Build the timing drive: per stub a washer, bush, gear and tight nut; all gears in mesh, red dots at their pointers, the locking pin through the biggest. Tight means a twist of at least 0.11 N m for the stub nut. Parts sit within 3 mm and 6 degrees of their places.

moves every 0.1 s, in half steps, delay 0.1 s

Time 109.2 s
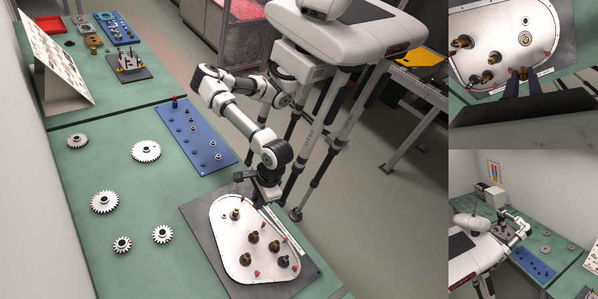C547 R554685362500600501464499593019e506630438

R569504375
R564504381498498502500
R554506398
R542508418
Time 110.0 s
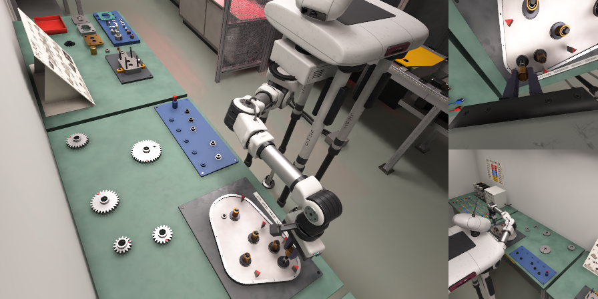C547 R572687331500600500463500593019e531636412

hold
hold
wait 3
R500504500500500498500
R502508500500500496500
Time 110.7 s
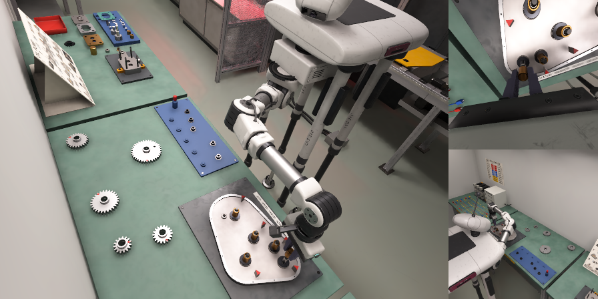C547 R571688331500600500462500593019e531636412

R502516500
R500522500
R500528500
R500528500
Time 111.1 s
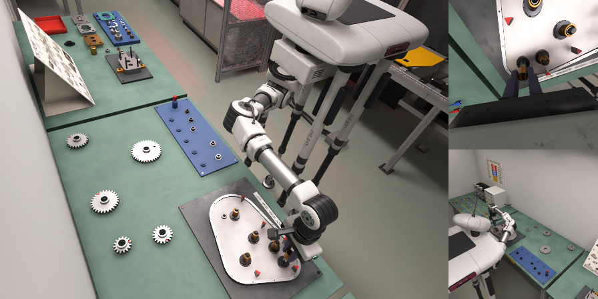C547 R572692332502600501462500593019e530639412

R500526500
R498526500
R500526500
R500526500
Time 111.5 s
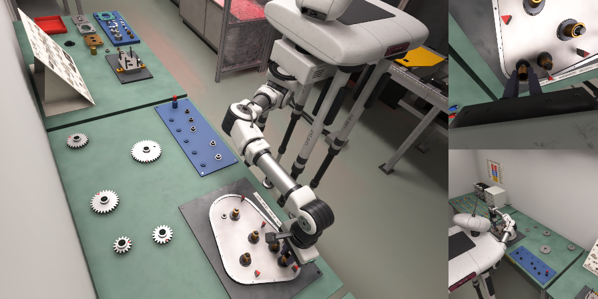C547 R572697332502600501462500593019e529641411

R500518500
R498510500
hold
hold
R500504500500500500510
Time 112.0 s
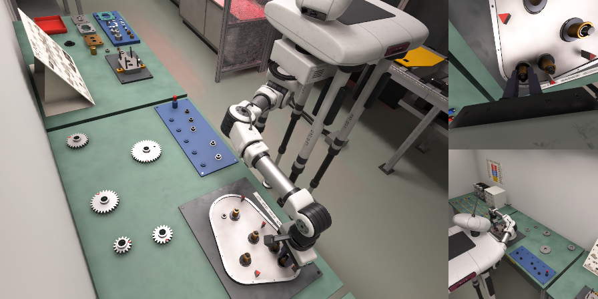C547 R572700332502600500462501593019e529642411

R500504500500500500508
hold
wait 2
R500500500
hold
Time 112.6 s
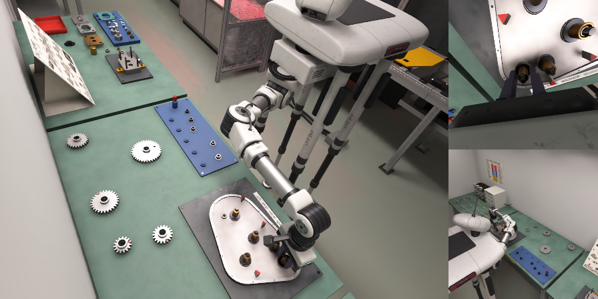C547 R572700332502600500462500593027e529642412

hold
hold
R500486500
R500470500
R500448500
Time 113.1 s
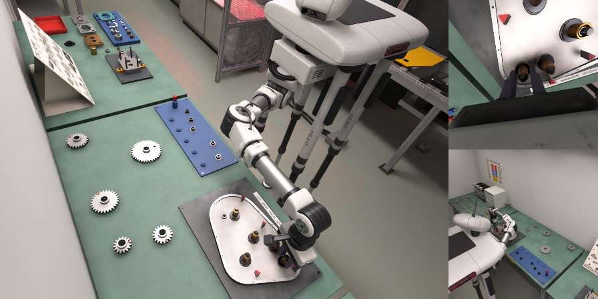C547 R572697332502600500462501593027e529641412

R496440504
R480452518500508500500
R457478537500516500500
R428494560500526500500e430476562
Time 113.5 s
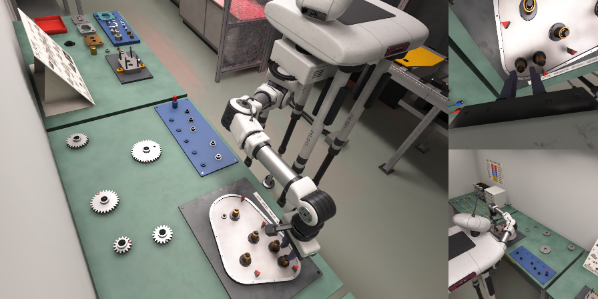C547 R569689334502600500465500594027e528637413

R406500578500534500500
R395500588500540500500
R392500592500540500500
R392500592502540500500
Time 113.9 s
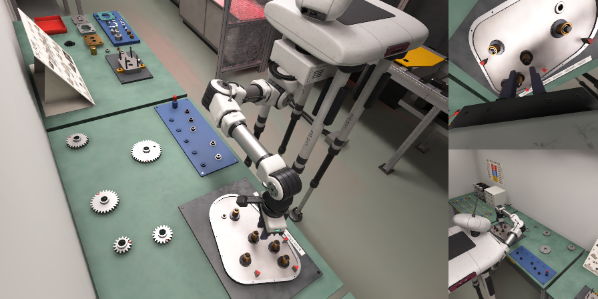C547 R548688351501600499492501600027e509632434

R392500594502540500514e433494607
R392500594502542500500e441502608
R390500594502542500500
R392500592502540500500
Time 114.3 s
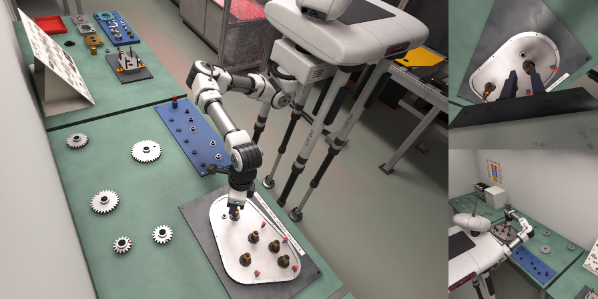C547 R526688370501600499520501598029e497631456

R392500592500540500500
R394500592500540500500
R392500594502540500500
R392500594502540500500
